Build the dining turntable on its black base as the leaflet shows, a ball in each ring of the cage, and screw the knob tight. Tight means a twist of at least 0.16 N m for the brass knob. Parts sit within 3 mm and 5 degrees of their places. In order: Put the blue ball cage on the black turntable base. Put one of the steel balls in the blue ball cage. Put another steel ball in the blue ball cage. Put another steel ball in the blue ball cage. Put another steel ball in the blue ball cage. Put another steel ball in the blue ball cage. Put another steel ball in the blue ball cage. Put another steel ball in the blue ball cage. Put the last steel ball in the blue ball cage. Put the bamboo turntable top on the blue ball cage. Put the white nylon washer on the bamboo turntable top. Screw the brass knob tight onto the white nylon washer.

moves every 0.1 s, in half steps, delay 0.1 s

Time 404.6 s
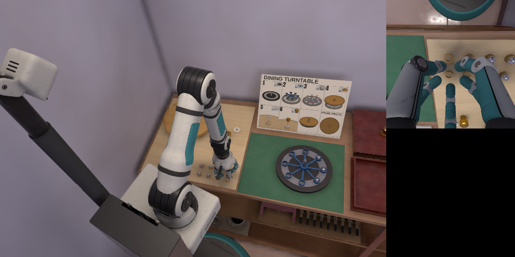C552 R485821430500600500467500595034t500475646i524492646m515520646r485520646l476492647e478659411

R448524510
R474514504
R493504500
hold
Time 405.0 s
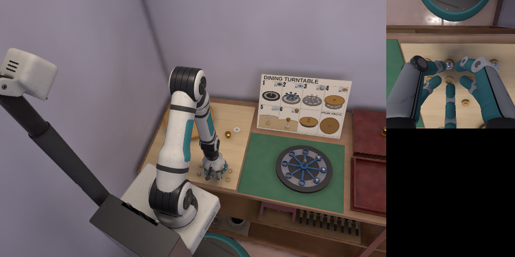C552 R476825433500600500468500595034t500475646i524492646m515520646r485520646l476492647e471662418

hold
hold
hold
R502498496
hold
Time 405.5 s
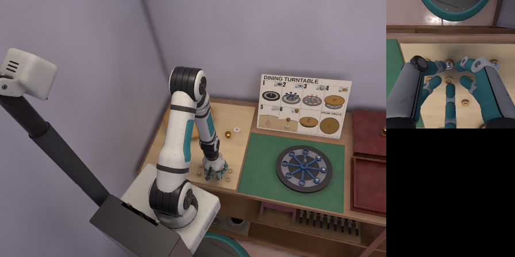C552 R476826433500600500467500595034t500475646i524492646m515520646r485520646l476492647e471662418

R503498498
hold
hold
hold
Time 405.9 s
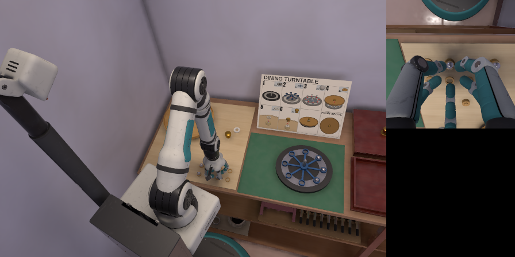C552 R476825433500600500467500595034t500475646i524492646m515520646r485520646l476492647e471662418

R500512496
R500526493500502500500
R501532495
R501532495
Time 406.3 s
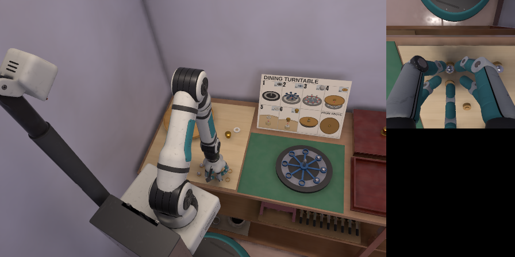C552 R476829432500600500468500595034t500475646i524492646m515520646r485520646l476492647e472665420

R501526495
R502518496
R501510497
hold
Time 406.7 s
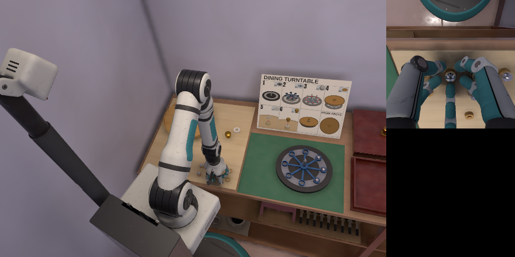C552 R477835432500600500468500595034t500475646i524492646m515520646r485520646l476492647e474671423

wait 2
R500500496t500503500i497501500m498498500r502498500l504501500
R500502496t500506500i494502500m496495500r504495500l507502500
Rt500509500i491503500m494492500r506492500l510503500
Ri495502500m496494500r503496500l506502499
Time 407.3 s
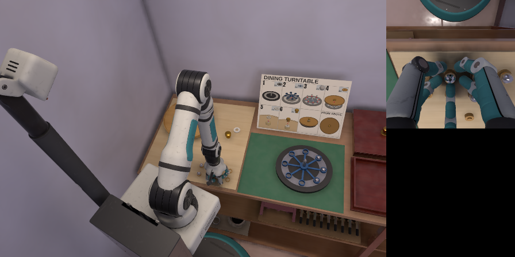C552 R476835431500600500468500595030t500477646i522493647m513519646r487519647l479493647e474671424

Ri495502500m497496500r503496500l506502500
Rt500500499i499501500m499499500r501498499l503501499
Rt500503498i495502497m497495497r504494496l507503496
R500498496t500506497i491503494m494492494r507490494l511504493
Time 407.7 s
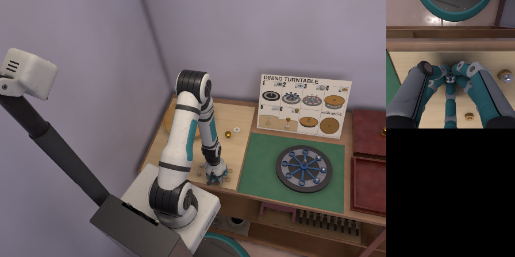C552 R477835432500600500468500595019t500483646i516495647m510514647r489515647l484494648e474671424

R501480497t500507496i489503493m493490493r508489493l513505492
R504460500t500505498i492502496m494493495r506491495l511504494
R532452507t500503498i494502497m495495496r504493496l508503495
R561454513
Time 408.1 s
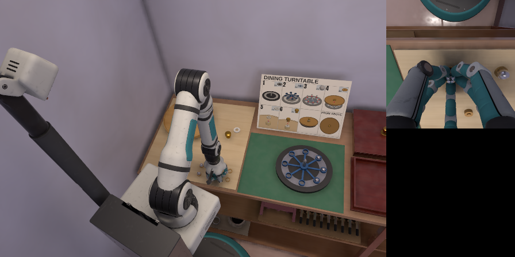C552 R477831432500600500468500595016t500485645i514495645m510512646r491514646l485495646e473668421

R587464518
R602474519m495495497l508504496
R608482517
R608488517
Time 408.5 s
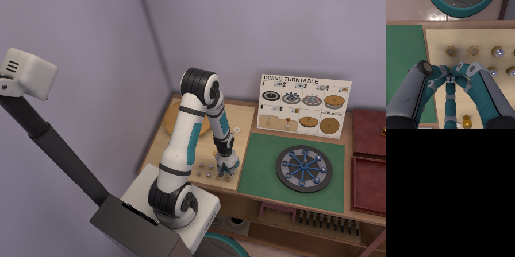C552 R497823436500600500468500595016t500484645i514495646m510512646r490513646l485494646e484663412

R607492520
R608492524t500504498
R608494524m495495496r505493496l509504495
R609494523
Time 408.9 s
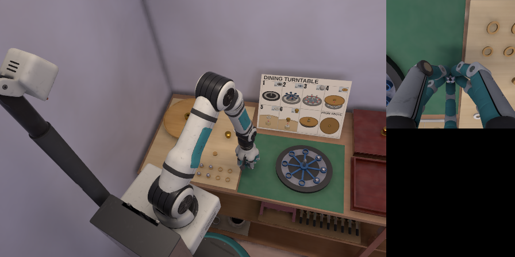C552 R521821441499600500468500595016t500484645i514495646m510512646r490513646l485494647e495667408

R607494520
R605494519
R604494522
R605494524
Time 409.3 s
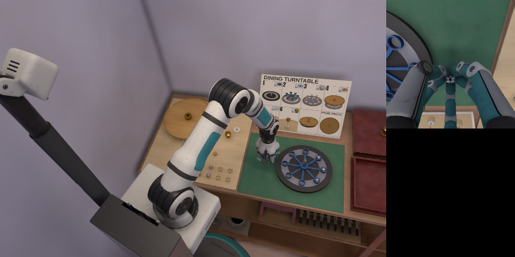C552 R544821446499600500468500595016t500484645i514495646m510512646r490514646l485494646e504675406

R607498523
R609502519
R606508521
R600512524
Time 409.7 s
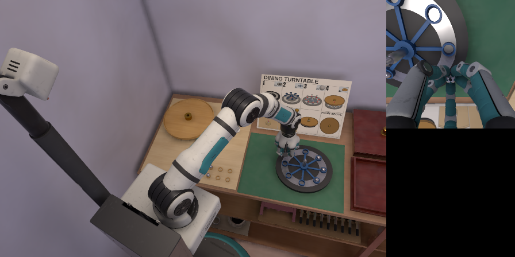C552 R565821451499600500468500595016t500484645i514495646m510512646r490514646l485494646e510685406

R592518522t500505498i493503496m494495496r505492495l509505495
R583522518
R552528509t500506497i492503495m494494495r506491494l511505494
R516534500t500506497i491503495m493492495r507490494
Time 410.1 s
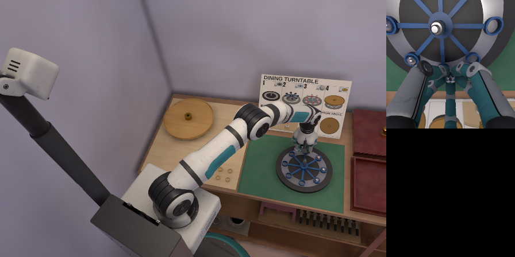C552 R585825456499600500468500595016t500485645i514495645m510513646r490514646l485494646e518705405

R499524498t500505497i493503496m494494496r506491494l510505494
Rt500504498i495502497m495496497r505493496l508504496
Ri494502497m495495497l509504495
Ri495502497m495496497l508504496
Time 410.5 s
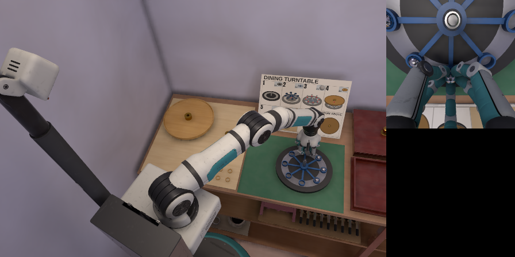C552 R588830456500600500468500595016t500485645i514495645m510513646r491514646l485494646e519711405

R499500498t500503498m496496497r504494496l507504496
Rt500501499i498501499m498498499r502497499l503502499
R499502498t500499500i500500499m500500499r499500500l499500500
Ri501500500m500501500
R499502498m500501500r499501500
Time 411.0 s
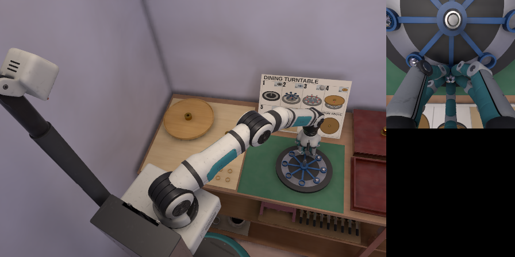C552 R588830456500600500468500595017t500483645i515495646m511513646r491514646l484494647e519711405

Rt500499500i501500500m500501500l499500500
R499500498t500498500i502500500m501502500r497503501l498499500
R496484498t500493500i506498500m504505500r494507501l493498500
R492466498t500492500i507498500m504506500r493509501
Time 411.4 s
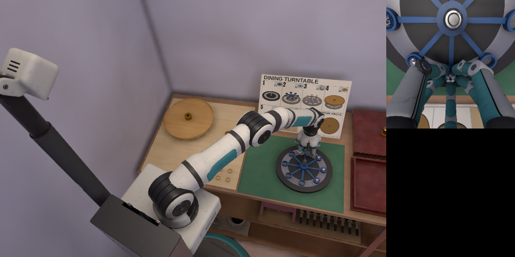C552 R588830456500600500468500595020t500481646i517494646m511515646r490514645l482494647e519711405

R465458495t500495501i506498501m503505501r495506501l494499500
R430462493t500498501r498502501
R406470491
R394480491r501499500
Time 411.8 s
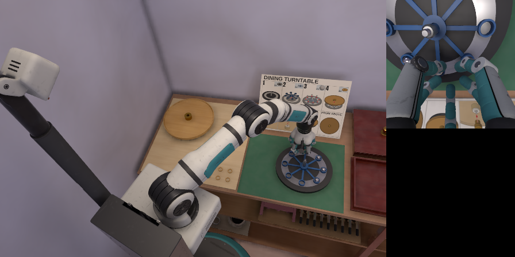C552 R575822455500600500468500595035t500475647i524492646m514520647r484521647l476492647e514693406

R391488493
R391490493
R393492492
R394494491
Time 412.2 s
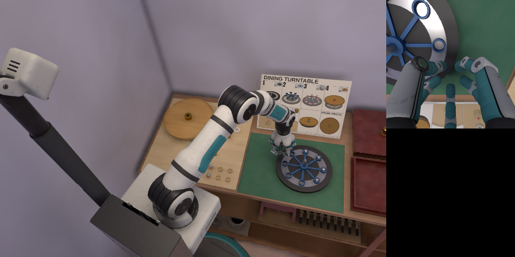C552 R554820453501600500468500595034t500475647i524492646m514520647r485521647l476492647e507681408

R394496491
R393498492
R393498492
R394496493
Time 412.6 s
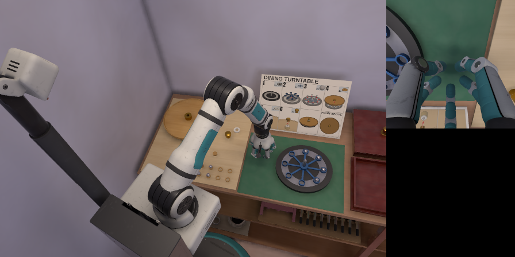C552 R528820452501600500468500595034t500475647i524492646m514520647r485521647l476492647e494670411

R396496494
R401496494
R400498492
R395500488
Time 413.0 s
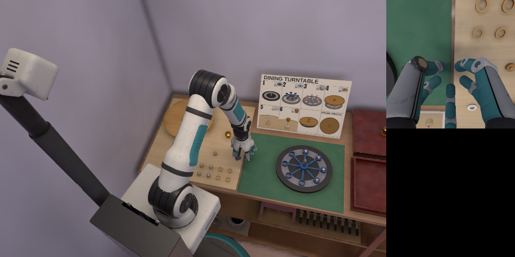C552 R506819450501600500468500595034t500475647i524492646m514520647r485521647l476492647e483664414

R392504487
R392508487
R398512489
R406514491
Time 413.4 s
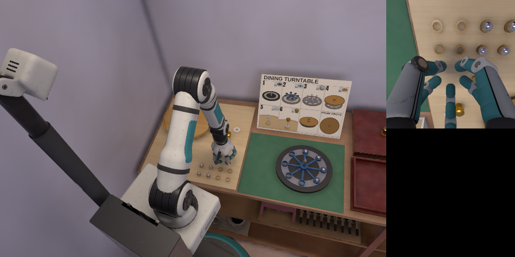C552 R485821448501600500468500595034t500475647i524492646m514520647r485521647l476492647e474662416

R424518494
R443522494
R467516496
hold
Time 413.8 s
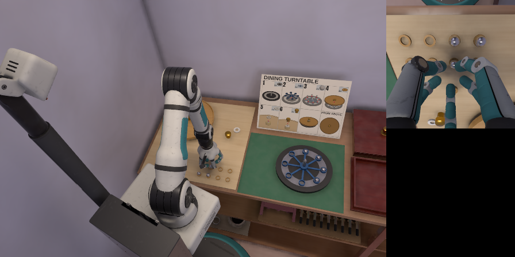C552 R469825448500600500468500595034t500475647i524492646m514520647r485521647l476492647e463664422

hold
hold
R498512497
R496528498
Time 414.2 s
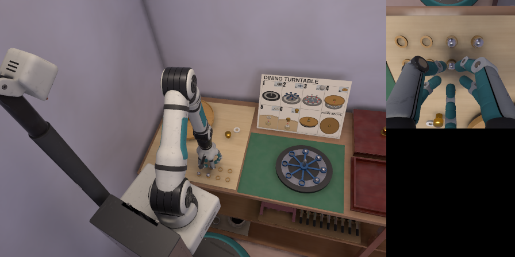C552 R469826448500600500468500595034t500475647i524492646m514520647r485521647l476492647e463664422

R495536499
R496534498
R498528497501498502500
R501520495
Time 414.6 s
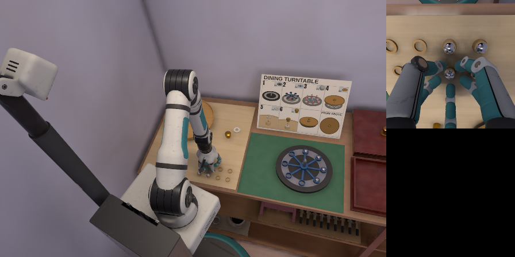C552 R468833448500600500468500595034t500475647i524492646m514520647r485521647l476492647e463670426

R502510496
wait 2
Rt500502500i499500500m499499500r501498500l502501500
R501500497t500505500i495501500m497496500r503496500l505502500
Rt500509500i492503500m495493500r505493500l508503500
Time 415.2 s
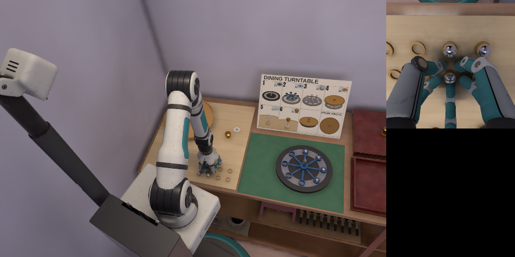C552 R468835447499600500468500595034t500475647i524492647m514520647r485520647l476492647e464673428

Rt500505500i490503500m497496500r506492500l510503500
Rt500505500i495502500m497495500r503495500l505502500
Rt500503500i497501500r501499500l503501500
Rt500504498i496501497m497496497r503496497l505502497
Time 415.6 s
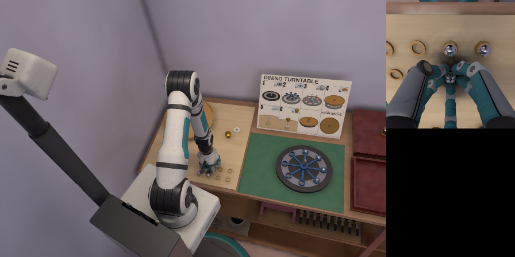C552 R468835448499600500468500595020t500482647i516495647m511515647r490514647l484494647e464673428

R498498497t500506496i491503494m494493494r506492494l509503494
R498482497t500508495i489504493m493491493r508489492l512504492
R504464495t500506496i492503495m495493495r506492494l510503494
R529454490t500504498i494502497m496495497r504494496l507502496
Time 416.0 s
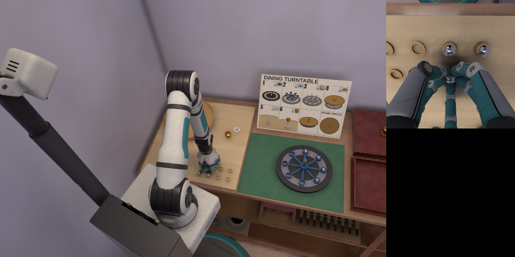C552 R468834447499600500468500595016t500485646i514495646m509513645r491513646l485495646e464672427

R556454481
R584462473
R601474470
R604480468
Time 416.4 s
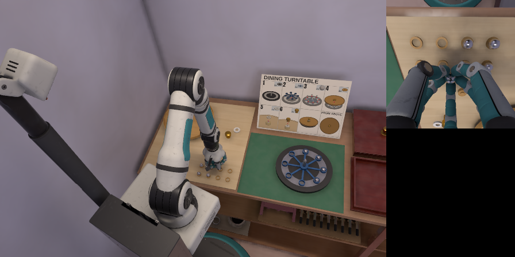C552 R479825444499600500467499595016t500484646i514495646m509513646r491513646l485495646e471664419

R603484466t500506497i492503496m495494496r505492496l509503495
R603486462t500507497i491503495m494493495r505491495l510504495
R602488460t500507496m494492494r506491494l511504494
R601490463
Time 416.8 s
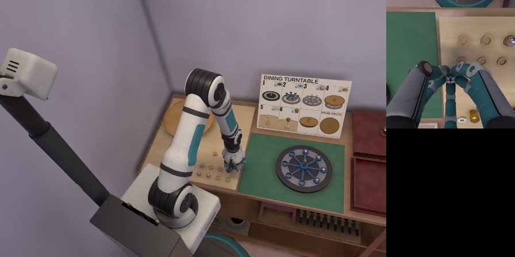C552 R502822437499600500468499595016t500485646i514495646m509513646r491513646l485495646e485662411

R601492466m494492495
R601494466
R601496466
R601500466t500504498i494502497m496495497r503494497l507503496
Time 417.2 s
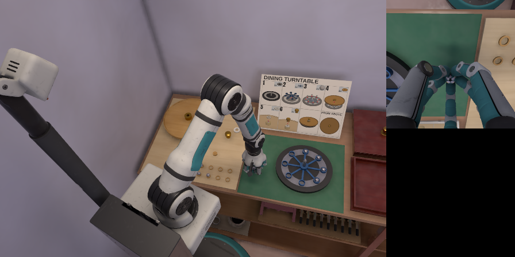C552 R527820429499600500467499595015t500485645i514495646m509512645r491513646l485495646e500664400

R602504467t500505497i493502496m495495496r504493496l508503495
R603502469t500504498i494502497m496495497r504494497l507503496
R603500469
R601502470
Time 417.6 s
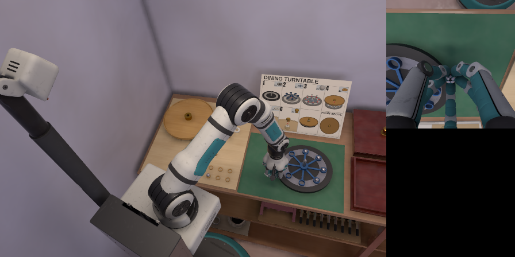C552 R547821423499600500467499595016t500485645i514495646m509513645r490513646l485495646e507668395

R598510472
R590518472
R578524475
R545532482
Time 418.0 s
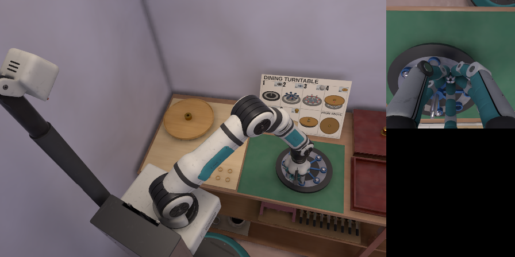C552 R570824416499600500468499595016t500484646i514495646m510513646r490514646l485495646e519680389

R514534489t500505498m495495497r504493496l508503496
R500522496t500506497i493503495m494494496r505492495l509503495
Rt500504498i494502497m495495497r504493496l507503496
hold
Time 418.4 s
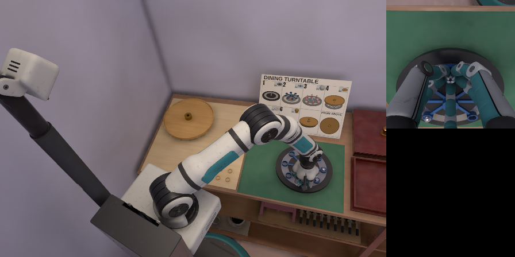C552 R575830414499600500468500595016t500485646i514495646m509513646r490514646l485495646e521684388

hold
hold
hold
R497496499
R496496500
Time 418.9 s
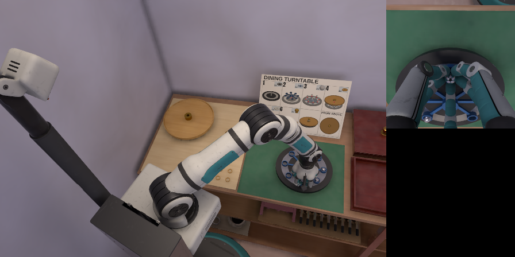C552 R574830414499600500468500595016t500485646i514495646m509513646r490513646l485495646e521684389

hold
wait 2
R499500498t500502499i497501498m498497498r502497498l504502498
Rt500501500i499500500m500499500r500499500l501500500
Rt500499500i501500500m500501500r500501500l499500500
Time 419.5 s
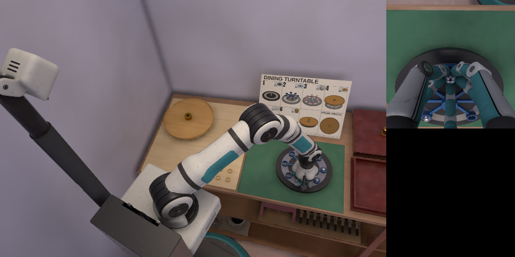C552 R574830415499600500467500595016t500484646i514495646m509513646r490514646l484495646e521684389

Rm500501500r500501500
Rt500499500i501500500m500501500r499501500l499500500
R497494499t500498500i501499500m501501500
R495476499t500495500i505498500m503504500r497504500l495498500
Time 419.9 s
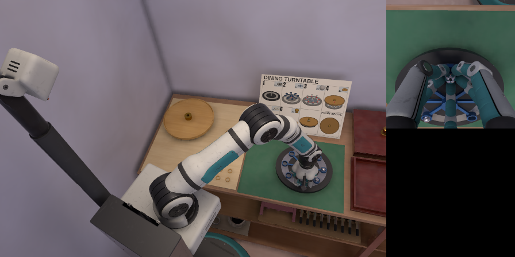C552 R574830414499600500468500595020t500483646i516495646m510514646r489515647l483494646e521684389

R484460500t500493500i507498500m504506500r496505500l494498500
R452460505i507498500m504505500l494498500
R419470513t500496500
R396478517
